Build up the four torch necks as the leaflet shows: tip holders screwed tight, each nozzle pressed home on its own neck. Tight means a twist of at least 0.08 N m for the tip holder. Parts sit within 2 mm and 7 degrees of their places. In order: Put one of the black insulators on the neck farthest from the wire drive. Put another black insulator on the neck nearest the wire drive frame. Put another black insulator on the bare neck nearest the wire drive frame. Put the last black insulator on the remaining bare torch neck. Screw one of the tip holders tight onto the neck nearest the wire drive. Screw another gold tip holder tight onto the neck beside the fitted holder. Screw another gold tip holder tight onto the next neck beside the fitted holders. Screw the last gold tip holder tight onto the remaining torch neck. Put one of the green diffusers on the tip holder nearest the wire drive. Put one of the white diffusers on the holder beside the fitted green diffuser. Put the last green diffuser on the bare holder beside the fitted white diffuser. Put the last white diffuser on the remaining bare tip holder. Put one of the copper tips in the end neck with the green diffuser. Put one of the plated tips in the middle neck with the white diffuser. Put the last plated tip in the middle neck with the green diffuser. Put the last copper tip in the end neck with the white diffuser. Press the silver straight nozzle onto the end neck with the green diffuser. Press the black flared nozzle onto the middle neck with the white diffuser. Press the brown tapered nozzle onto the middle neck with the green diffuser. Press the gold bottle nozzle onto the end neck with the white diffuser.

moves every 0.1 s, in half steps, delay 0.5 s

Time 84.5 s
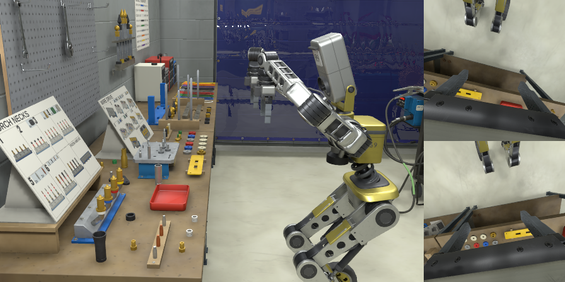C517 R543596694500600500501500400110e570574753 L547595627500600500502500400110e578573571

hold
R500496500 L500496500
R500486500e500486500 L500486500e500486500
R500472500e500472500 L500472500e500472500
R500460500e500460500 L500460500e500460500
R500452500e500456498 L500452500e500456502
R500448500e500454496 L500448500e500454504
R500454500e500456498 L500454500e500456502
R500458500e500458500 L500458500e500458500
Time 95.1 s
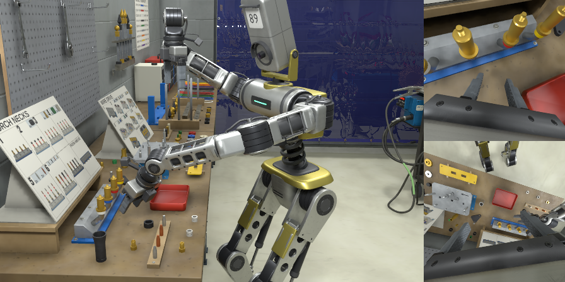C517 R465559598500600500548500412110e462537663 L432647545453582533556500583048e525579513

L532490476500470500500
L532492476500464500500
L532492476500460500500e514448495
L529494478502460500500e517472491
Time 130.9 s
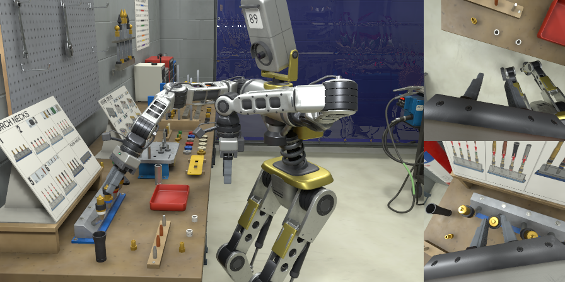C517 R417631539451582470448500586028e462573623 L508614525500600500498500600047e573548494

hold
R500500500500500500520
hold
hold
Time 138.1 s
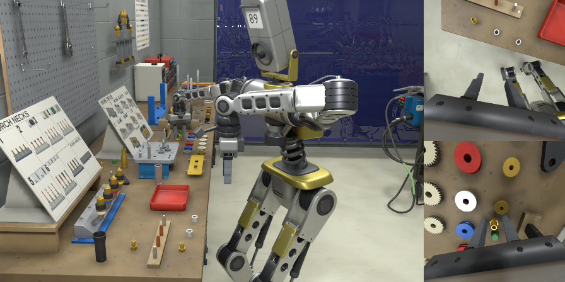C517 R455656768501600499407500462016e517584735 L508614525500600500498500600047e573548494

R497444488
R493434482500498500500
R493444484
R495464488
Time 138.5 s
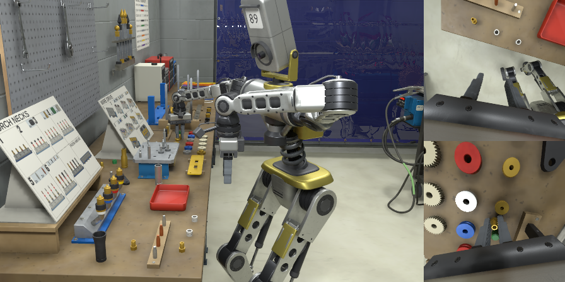C517 R455656768501600499407500463015e518584735 L508614525500600500498500600047e573548494

R496482494
hold
hold
hold
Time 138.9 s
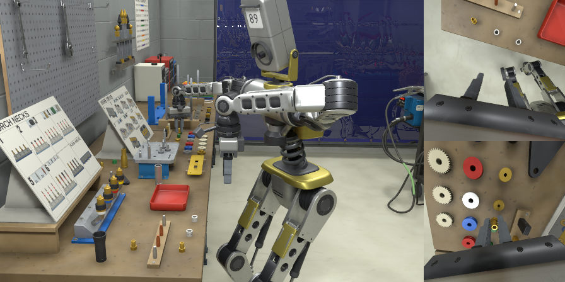C517 R455645765500600500408500462015e520582735 L508614525500600500498500600047e573548494

R498482494
R495464484
R485462453e504498500
R473470422e498502500
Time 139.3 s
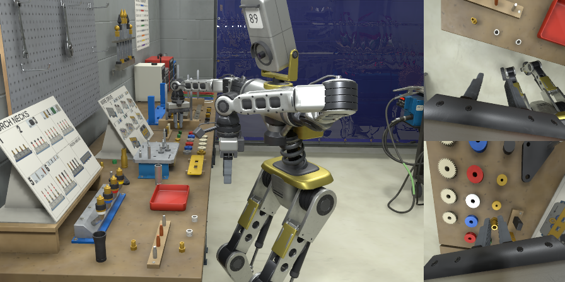C517 R454640764501600499408500462015e520581735 L508614525500600500498500600047e573548494

R464478404e490500499
R462484397500498500500e480498499
R463486395e476502496
R463484393
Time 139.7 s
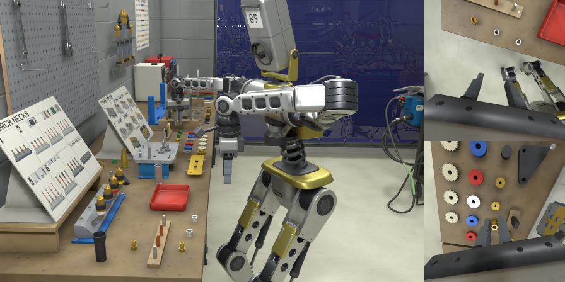C517 R453635759501600500408500462015e521580736 L508614525500600500498500600047e573548494

R461486393
R463488395498498500500
R461488395
R461486395
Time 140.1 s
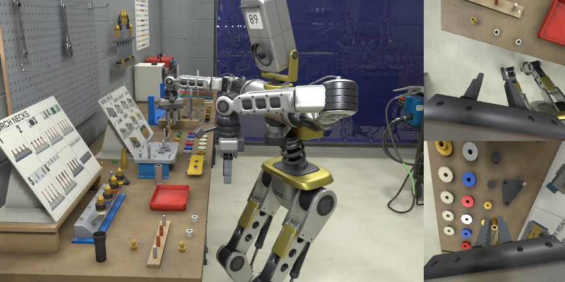C517 R446631741500600501408501461015e519580735 L508614525500600500498500600047e573549494

R461486395
R463488395
R465488394500498500500
R467488394
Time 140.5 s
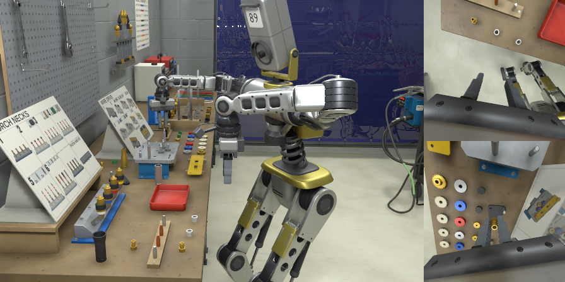C517 R437628715500600500408500460015e507578733 L508614525500600500498500600047e572548494

R471486394
R475488394
R479488392498498500500
R483488393
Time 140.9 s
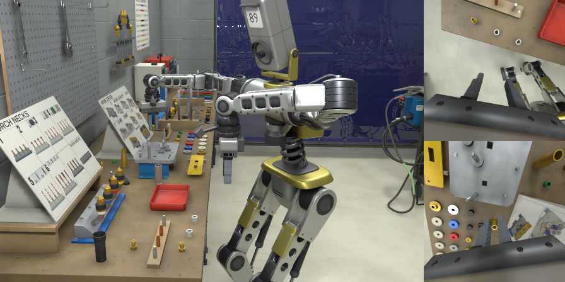C517 R430625692501600500408501460015e492574728 L508614525500600500498500600047e572548494

R485488391
R485490391e442484434
R487492389500498502500e445478426
R489490387
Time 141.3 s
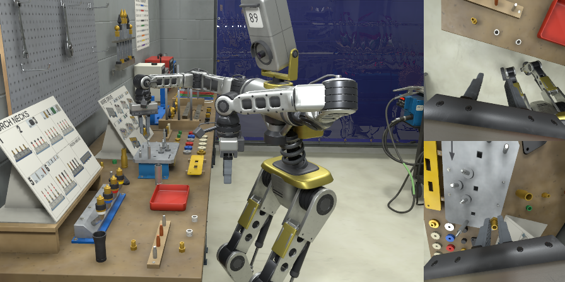C517 R425623672501600500409501459015e481572720 L508614525500600500498500600047e572548494

R493490387
R497492390
R497494392
R495494389500498500500
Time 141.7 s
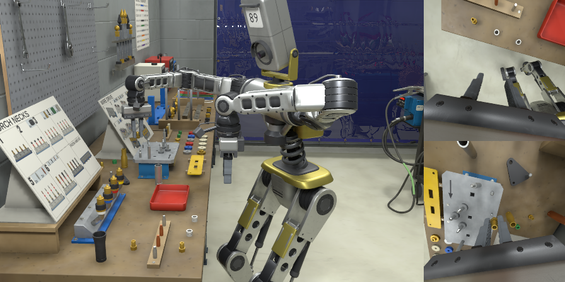C517 R421620646501600500409501458015e465568703 L508614525500600500498500600047e572548494

R493492387
R493492387
R495492389
R497494390498498502500
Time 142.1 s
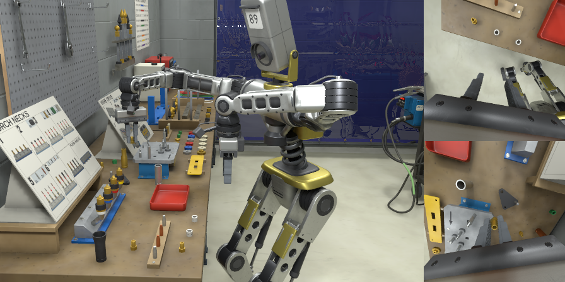C517 R421619625500600500409500458015e458566690 L508614525500600500498500600047e573548494

R497494392
R496498400
R496514430
R498528462
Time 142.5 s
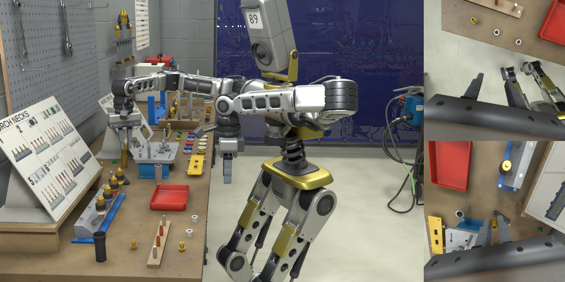C517 R420617598501600500410501457015e453565662 L508614525500600500498500600047e573548494

R497526488
R498514498
hold
R500504500
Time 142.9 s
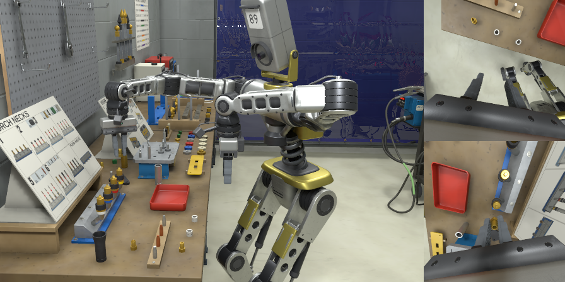C517 R420617578500600500410500457015e456566641 L508614525500600500498500600047e573548494

hold
hold
hold
R498506500
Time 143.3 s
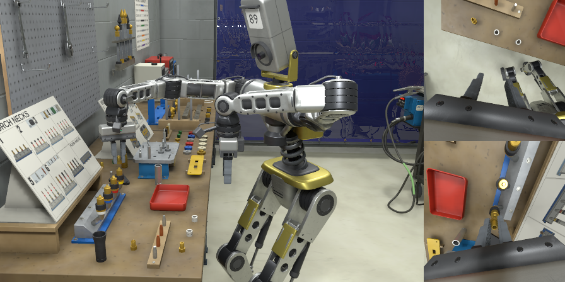C517 R419621576500600499410500457015e456568639 L508614525500600500498500600047e573548494

R498514500
R500516500
R500514500
R500512500
R500512500500506500500
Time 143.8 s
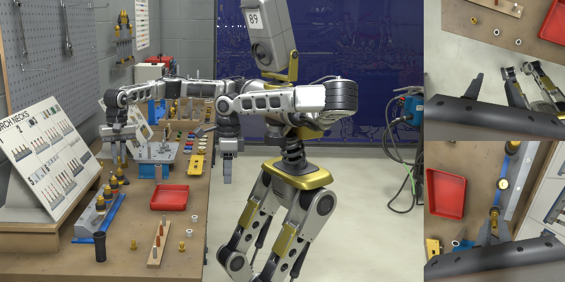C517 R419622576500600499410500457015e456568639 L508614525500600500498500600047e573549494

R500510502500546498500
R498504504500588498500
R498504504502608500500
R498504504502614500500
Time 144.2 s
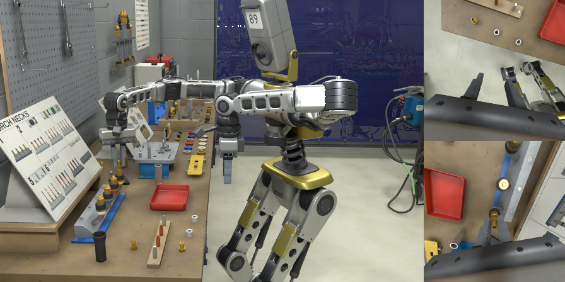C517 R419625576500600499410500457015e456569639 L508614525500600500498500600047e573548494

R498504504500616500500e498494498
R498504504500614500500
R500504504500614498500
R500504504500614498500
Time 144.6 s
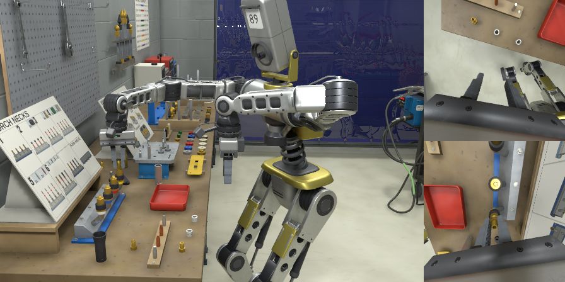C517 R419625576500600499400500497015e456570638 L508614525500600500498500600047e573549494

R500504504500614498500
R500504504502614498500
R500504504502614498500
R500504504500614500500
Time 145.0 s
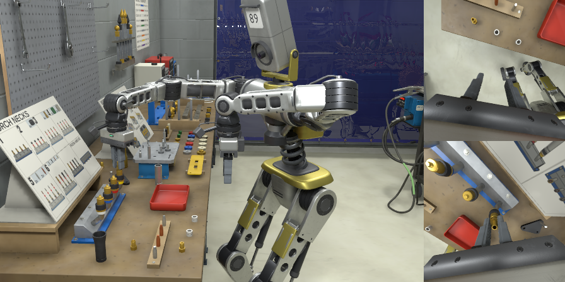C517 R419625576499600499430500571015e456569638 L508614525500600500498500600047e573548494

R502504504500616500500
R502504502500616498500
R502504502500614498500
R502504502500614498500e500492498
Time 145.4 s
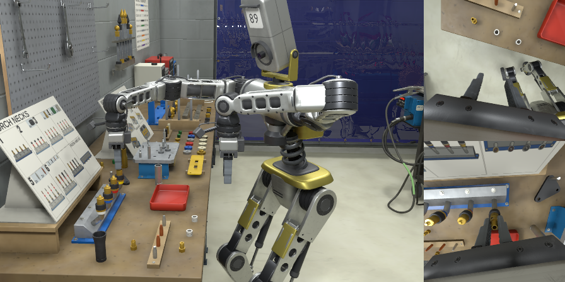C517 R419626576499600500505500600015e456568638 L508614525500600500498500600047e573548494

R500504502500614498500
R500504502500606500500
R500504502500568500500
hold
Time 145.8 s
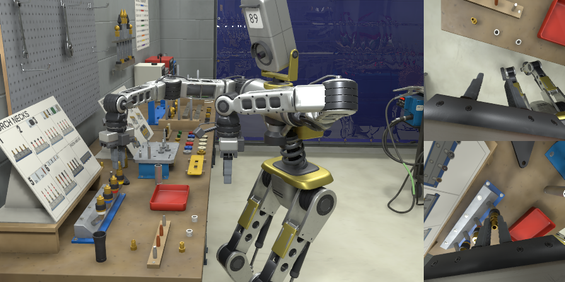C517 R419626577499600500571501571015e456568639 L508614525500600500498500600047e573548494

R500502502500506500500
hold
hold
R500504502502500498514
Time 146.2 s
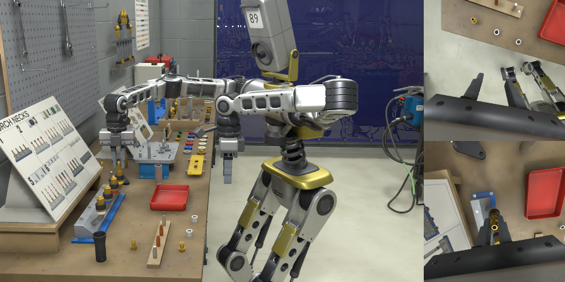C517 R419626577499600500600501492015e456566639 L508614525500600500498500600047e573548494

R500504502502500498512
R500502500500500500500
hold
R500498500500494500500
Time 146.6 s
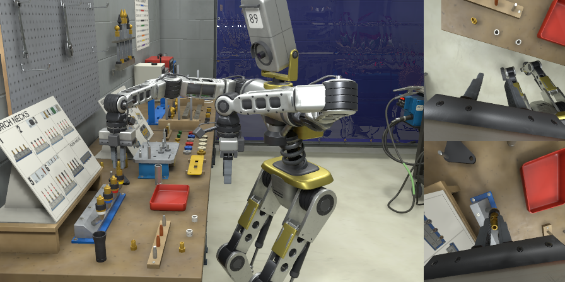C517 R419626577500600500599500487015e456566639 L508614525500600500498500600047e573548494

R500500498500456500500
R500500498500414500500
R500500498500394500500
R498500500500392500500
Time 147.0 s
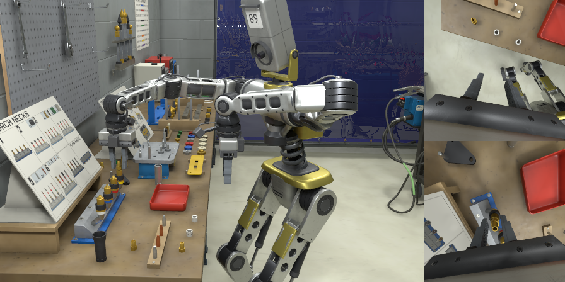C517 R419626577500600501599500487027e456566639 L508614525500600500498500600047e573548494

R500500500500390500500
R500500500500390500500
R500500500500390500500
R498502500500390500500
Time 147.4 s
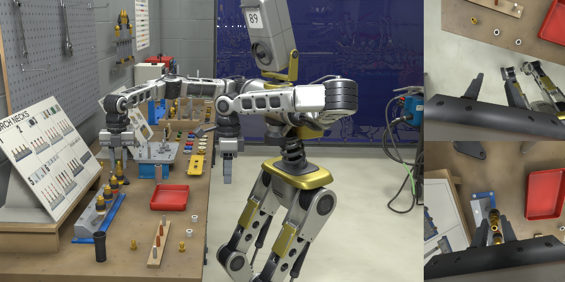C517 R419626577500600501596500528027e456567638 L508614525500600500498500600047e573548494

R500502500500390500500
R500500500500390500500
R500498500500390500500
R500500500500392500500
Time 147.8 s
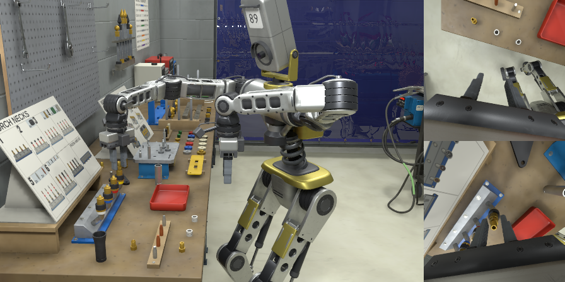C517 R419626577500600500547500588027e456568639 L508614525500600500498500600047e573548494

R500500500500392500500
R500500500500390500500
R500500500500390500500
R500500500500390500500
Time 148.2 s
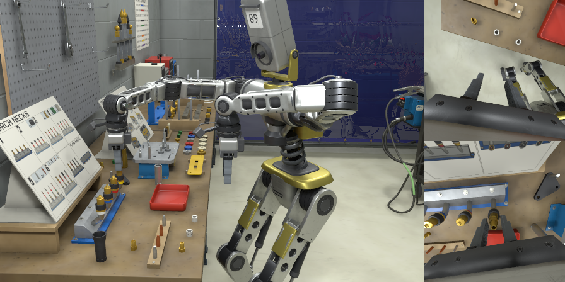C517 R419626577499600500468500595027e456569639 L508614525500600500498500600047e573548494

R500500500500390500500
R500500500500390500500
R500500500500390500500
R500500500500392500500
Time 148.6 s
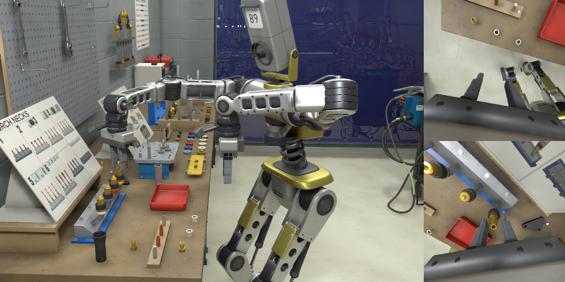C517 R419626577500600500410500543027e456569639 L508614525500600500498500600047e573548494

R500502500500392500500
R500500500500390500500
R500500500500390500500
R500500500500390500500
